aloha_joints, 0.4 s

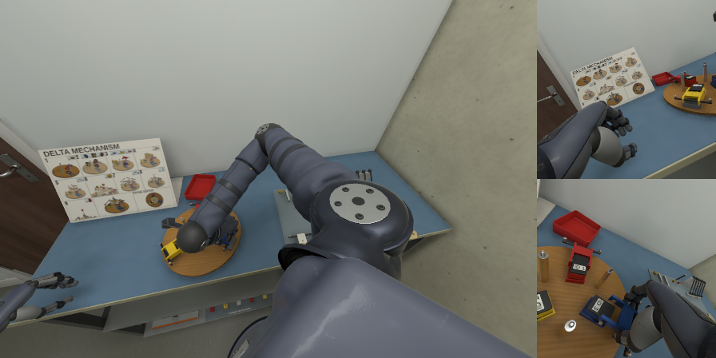R joints 77 39 -112 122 54 -106 164, 393 -224 77, 1 1 -100, 27 -96 0, 40, tips 15 19 124, 23 73 126, 6 74 125, -9 40 59, -20 38 54. L joints 35 30 -30 73 90 -56 -39, 613 143 101, -1 -47 -88, -68 65 -34, 20, tips 15 -30 124, 21 -64 126, 4 -64 125, -12 -65 122, -27 -67 110. Torso joints 800. Base. Head -55 46. Camera 96 -67 663, 40 -57 -72, -82 -57 0
[0.618, 0.532, -0.531, 1.278, 1.566, -0.980, -0.676, 0.21, 0.015, -0.030, 0.124, 0.021, -0.064, 0.126, 0.004, -0.064, 0.125, -0.012, -0.065, 0.122, -0.027, -0.067, 0.110, 1.338, 0.682, -1.951, 2.133, 0.934, -1.857, 2.867, 0.41, 0.015, 0.019, 0.124, 0.023, 0.073, 0.126, 0.006, 0.074, 0.125, -0.009, 0.040, 0.059, -0.020, 0.038, 0.054, 0.800, 0.000, 0.000, 0.000, -0.968, 0.798]

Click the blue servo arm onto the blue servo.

[0.618, 0.531, -0.531, 1.278, 1.566, -0.980, -0.676, 0.20, 0.015, -0.030, 0.124, 0.021, -0.064, 0.126, 0.004, -0.064, 0.125, -0.012, -0.065, 0.122, -0.027, -0.068, 0.110, 1.312, 0.681, -1.965, 2.117, 0.898, -1.835, 2.874, 0.26, 0.018, 0.057, 0.111, 0.021, 0.053, 0.120, 0.005, 0.054, 0.118, -0.010, 0.041, 0.059, -0.020, 0.038, 0.054, 0.800, 0.000, 0.000, 0.000, -0.967, 0.798]
